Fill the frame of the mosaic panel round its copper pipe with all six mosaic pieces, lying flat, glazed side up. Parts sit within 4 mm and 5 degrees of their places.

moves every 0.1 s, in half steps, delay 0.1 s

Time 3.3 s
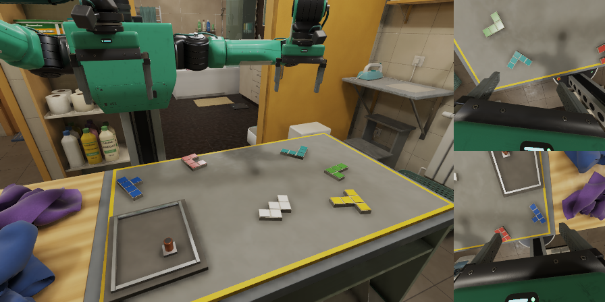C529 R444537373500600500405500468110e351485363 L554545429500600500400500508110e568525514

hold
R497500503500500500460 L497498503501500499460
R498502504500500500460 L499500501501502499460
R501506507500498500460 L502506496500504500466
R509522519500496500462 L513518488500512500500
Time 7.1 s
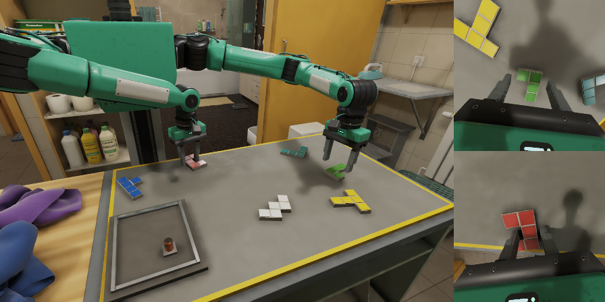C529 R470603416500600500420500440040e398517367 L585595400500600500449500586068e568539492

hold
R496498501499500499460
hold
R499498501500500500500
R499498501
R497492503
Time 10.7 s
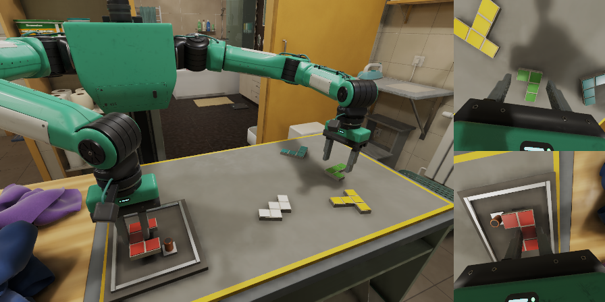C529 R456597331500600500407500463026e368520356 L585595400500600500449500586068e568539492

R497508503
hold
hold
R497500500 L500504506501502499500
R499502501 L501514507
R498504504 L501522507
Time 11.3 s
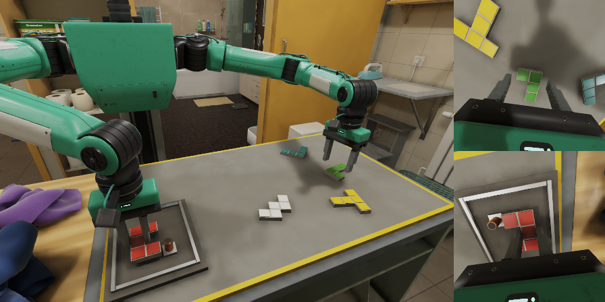C529 R456598331500600500407500463026e368520356 L585595400500600501450500587068e568539492

R498506504 L500526506
R497508503 L500522503
R497506503 L499514501499502499500
R499502501 L497510503
L497510503
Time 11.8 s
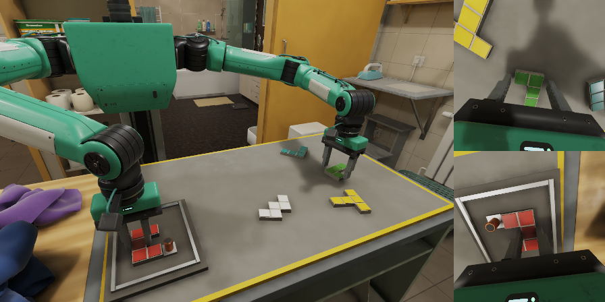C529 R456600332500600500407500463026e368522356 L586602401500600501451500587068e568541492

hold
hold
hold
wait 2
R497502503500500500515 L499498501500500500460
R497502503500500500514 L499498501500500500460
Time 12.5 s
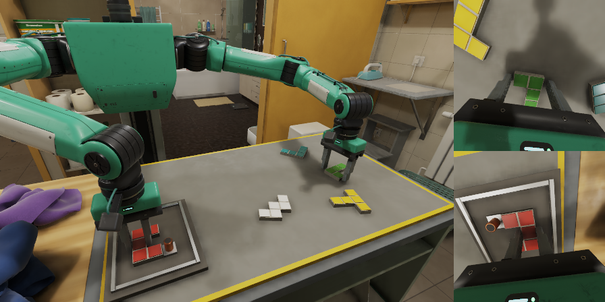C529 R456600332500600500407500463026e368522356 L586603401501600500451500587068e568541493

L497496500500500500460
L496496501500500500490
R499490501 L497490503500500500490
R499476501 L500480503500500500490
R496458504 L497464500
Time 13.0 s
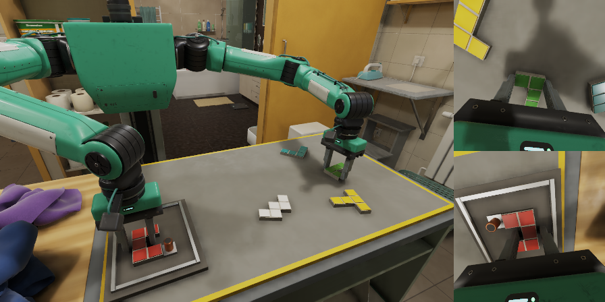C529 R456599332500600500407500463040e368521356 L586602401500600500451500587054e568541493

R491440505e496464501 L492448497500498500500
R487430515500498500500 L478442491500494500500
R481430535500494500500 L462444481500490500500
R470446559500490500500 L443458466500484500500
R456466581500488500500 L425474450500476500500e494506448
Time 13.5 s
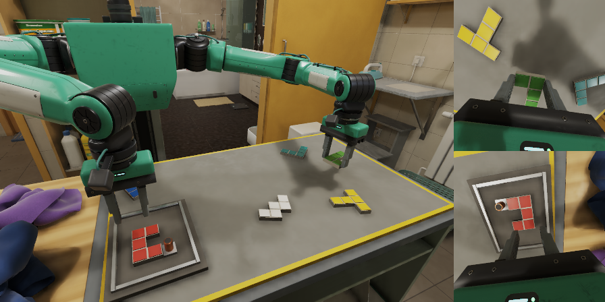C529 R453583337500600500408500461040e364512356 L580589398500600500446500584054e568539491

R444484598500486500500 L407490440500470500500e490512435
R438496609500482500500 L394496430500468500500e485520423
R438502615501480501500 L390500428500466500500e479524415
R439502616503482500500 L390500431500466500500e475524413
R439500619503482500500 L391498432500466500500e471522412
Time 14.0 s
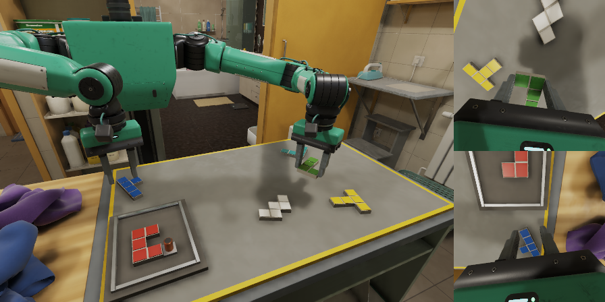C529 R438581365500600499415500447040e349505357 L554588380500600500424500565054e565543474

R439498622501480501500 L391492432500466500500e465520409
R442496619501482501500 L391490430499466501500e458516407
R445494616501482501500 L394496430499464501500e451516406
R452496604501484501500 L394500430499464499500e444514407
R461498578503488500500 L394500433499466499500e440512408
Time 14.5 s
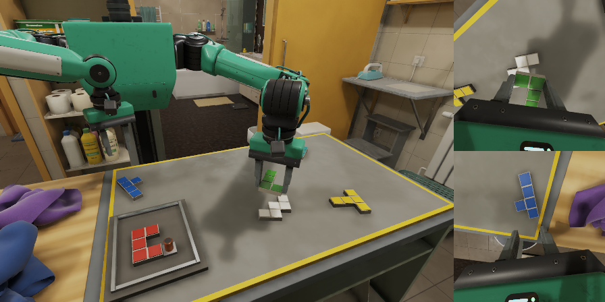C529 R423580397500600499426500433040e342501358 L525587360500600500407499536054e555548450

R475500549 L394502433500466500500e434510411
R485500528500496500500 L390504428500466500500
L388502427497466500500
R497498506 L390498428497466500500
L390494431499466501500
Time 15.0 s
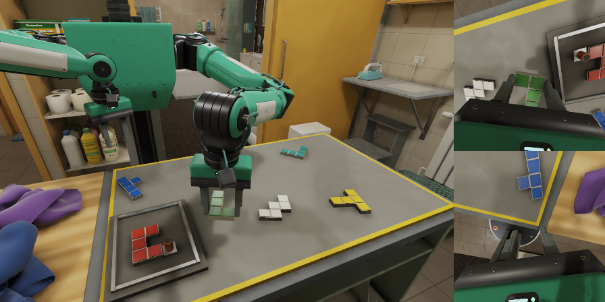C529 R419580406500600499429500429040e344500358 L495589340500600500400500504054e536550426

L387492434500466500500
L392492437499466499500e397482433
L401494437497468500500e397476441
R500500503 L418500446497472500500e403480451
L436506459497478500500
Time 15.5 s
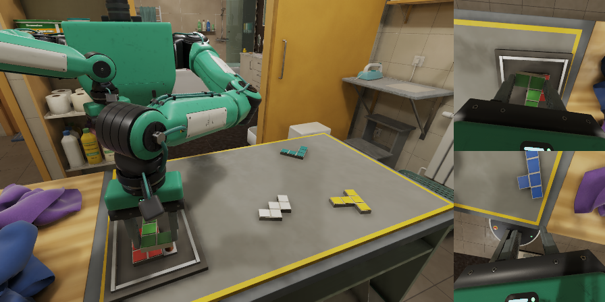C529 R418580406500600500429500429040e344500358 L464588321500600501404500470054e504546404

L460510475499486501500
L480508488499494501500
L494504497
L499500501
L501498501500498500500
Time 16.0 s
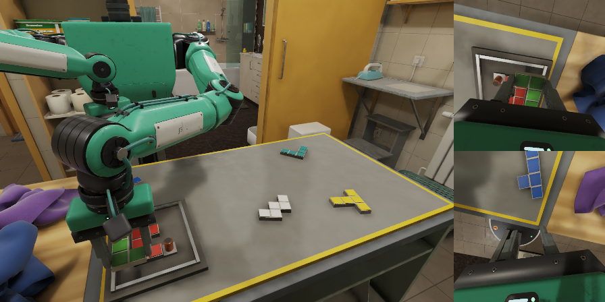C529 R418580406500600500429500429040e344500358 L458590317500600500407500464054e496546402

hold
hold
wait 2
R503498503 L504498504
L506498506
R503500503
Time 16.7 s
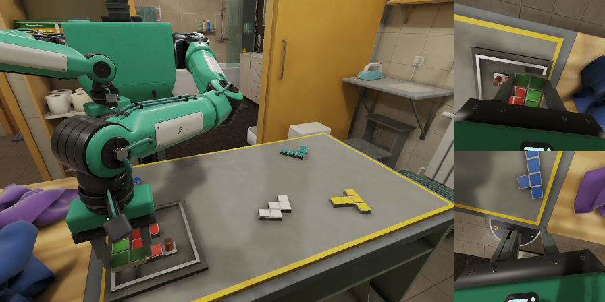C529 R419580406500600500429500429040e344500358 L459590317500600500407500463054e497546402

R501500504
hold
R500498503
L497502506
L496508507
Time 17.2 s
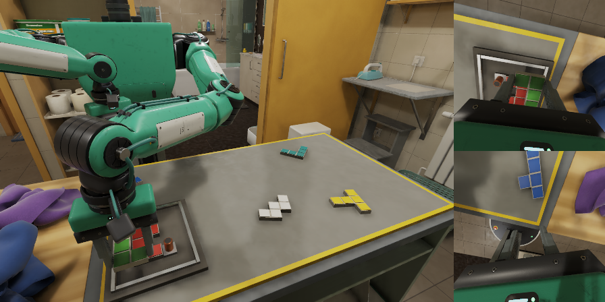C529 R419580406500600500429500429040e344501358 L459590317500600500407500463054e497546402

L494514506
L497518503
L499516501
L500512503
L500506503
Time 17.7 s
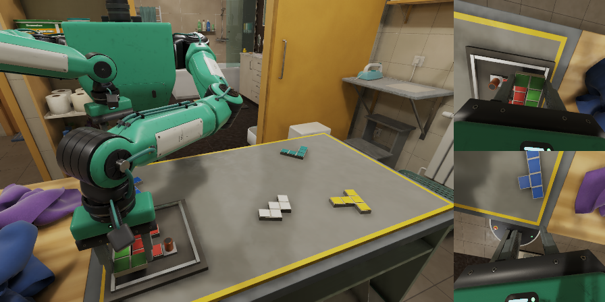C529 R419580406500600500429500429040e344500358 L458595317500600500407500463054e496549402

hold
hold
L500500503
L500502503
L500506503
L501508501
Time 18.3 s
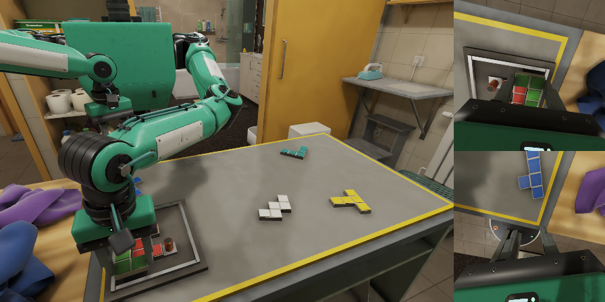C529 R419580406500600500429500429040e344500358 L458596317500600500407500463054e496549402

L501510501
L501512501
L501512499
L500508497
hold
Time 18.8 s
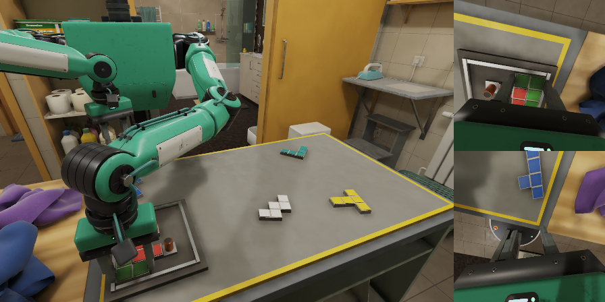C529 R419580406500600500429500429040e344500358 L458600316500600500407500463054e494550402

hold
hold
L500500500500500500514
hold
hold
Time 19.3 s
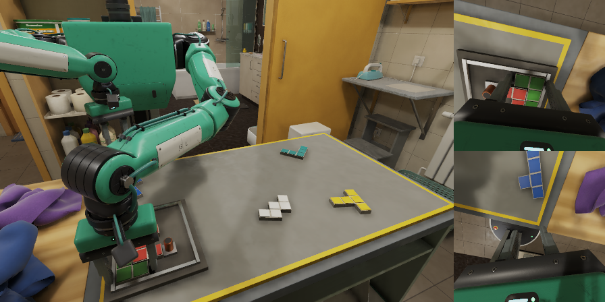C529 R419580406500600500429500429040e344501358 L458600316500600500407500463068e494550402

hold
L498496504
L498488504
L501476504
L506464506
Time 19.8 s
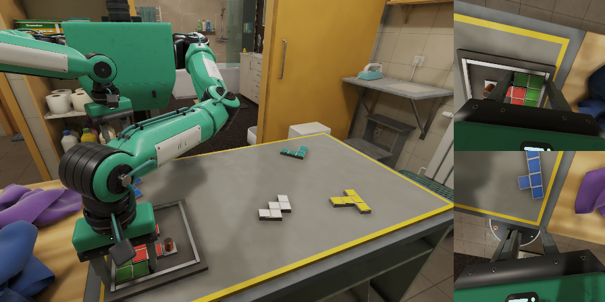C529 R419580406500600500429500429040e344501358 L458598316500600500407500463068e494549402

L518462513
L536468521500502500500e538488508
L563478531500504500528
L590488542500506500500
L612492551500508500500
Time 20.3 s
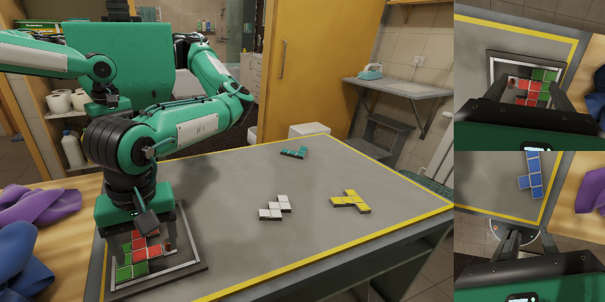C529 R419580406500600500429500429040e344501358 L471591322500600500406500466096e509549407

L626492557500508500500
L629494559501508501500e596504560
L626498559501510501500e588500563
L622502558501510499500e578500564
L619502555501508499500e568498562
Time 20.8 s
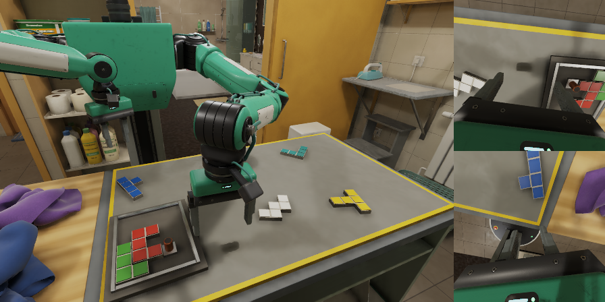C529 R419580406500600500429500429040e344501358 L505590337500600500403500474096e535551425

L622500552500508500500e561496564
L626498551500508500500e555492563
L628500552500508500500
L626502554501508499500
L625500555501508499500
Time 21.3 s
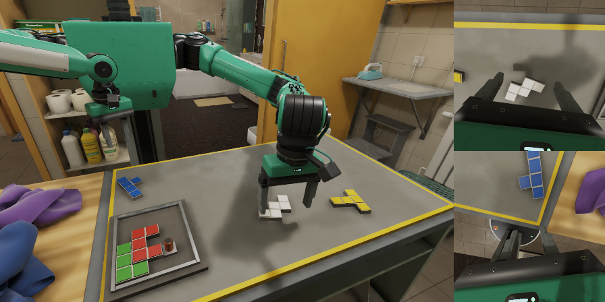C529 R419580406500600500429500429040e344500358 L540591351500600500402500482096e551549444

L623498557500510500500
L620500556500510500500
L613504555500508500500e526486544
L595508547501506499500e519486534
L573508536500504497500
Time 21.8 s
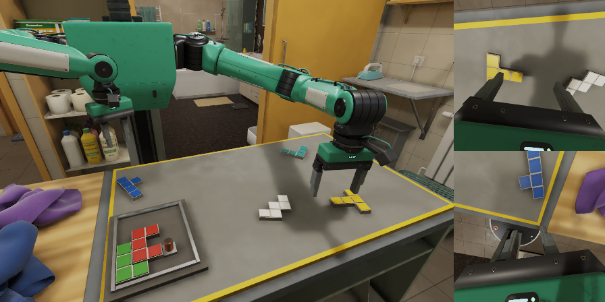C529 R419580406500600500429500429040e344500358 L570592365499600500401499490096e559546456

L546508522
L524508513500502500500
L508506506
hold
hold
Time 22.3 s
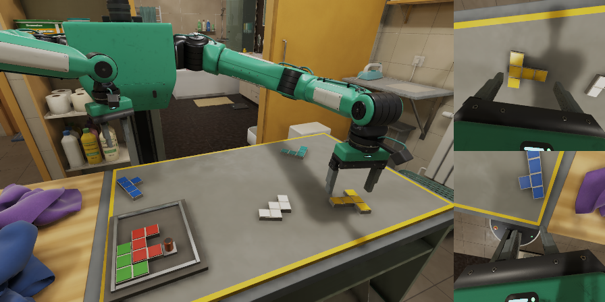C529 R419580406500600500429500429040e344501358 L580595369499600500400499492096e561546460

hold
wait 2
L494496500
L492496500
hold
hold
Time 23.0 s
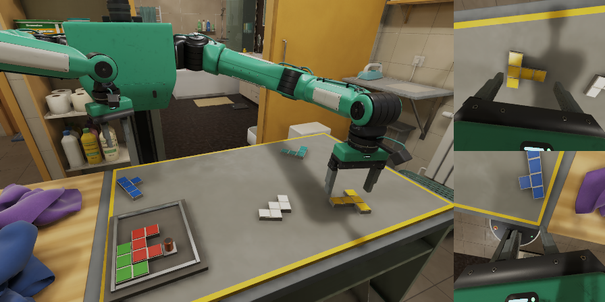C529 R419580406500600500429500429040e344501358 L579595369500600500400500492096e561546460

L499498501
L506504500
L508512500499502499500
L506520500
L503524500500502500500
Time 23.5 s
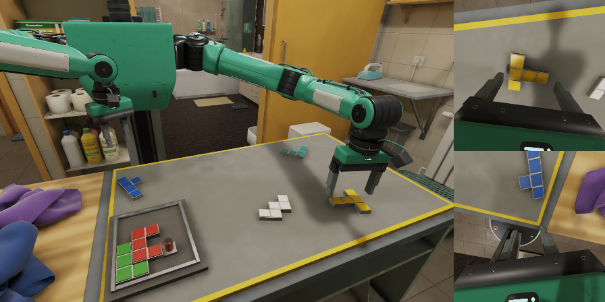C529 R419580406500600500429500429040e344501358 L580598369500600500400500493096e560547460

L500520500
L497514500
L497510503
L497506503
hold
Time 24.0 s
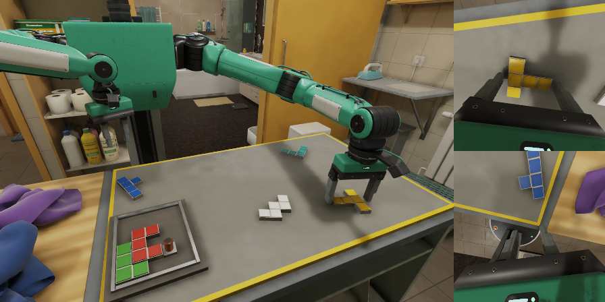C529 R419580406500600500429500429040e344501358 L581602368500600500400500493096e560548459

hold
hold
L497498500500500500460
L499498501500500500460
L499496501500500500460
L499496501500500500490
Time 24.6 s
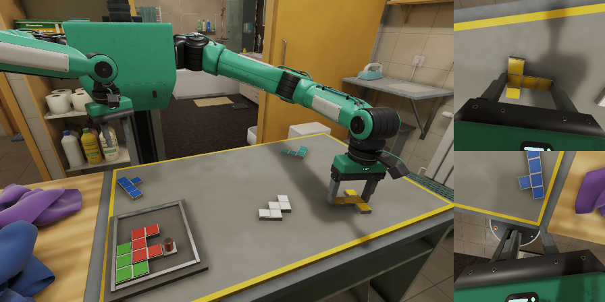C529 R419580406500600500429500429040e344501358 L581603368500600500400500493082e559549459

L496490501499500499490
L497480503499500499490
L497466503
L493450501500502500500
L480444500501510499500
